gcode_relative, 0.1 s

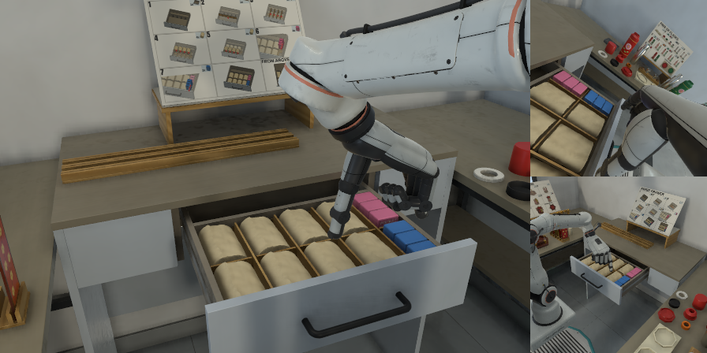R 451 -48 190, -1 0 -100, 1 -100 0, 99, tips 21 -16 175, 21 148 176, 8 62 105, -14 57 95, -30 55 89. Base. Camera -83 333 583, 85 -29 -44, -33 -94 -1

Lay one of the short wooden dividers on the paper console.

G91 G1 X-1.9 Y0.0 Z0.9 A0.0 B-0.1 C0.0 S99.6
M100 (little) 0.3 0.3 -1.7
M100 (base) 5.8 0.0 0.0
